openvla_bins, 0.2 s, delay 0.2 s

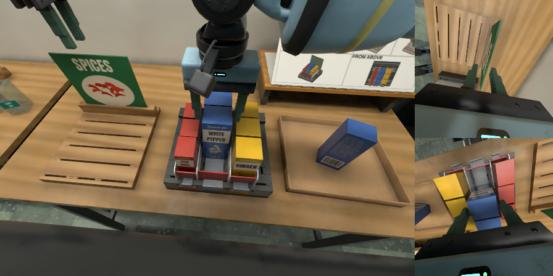R 21 -49 354, 0 58 81, -100 -7 6, 69. L -295 -220 388, 0 58 82, 8 -81 58, 28. Base. Camera 1276, 0 -58 -81

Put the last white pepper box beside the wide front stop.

128 123 121 128 128 128 160 128 128 128 128 128 128 65 128 128 128
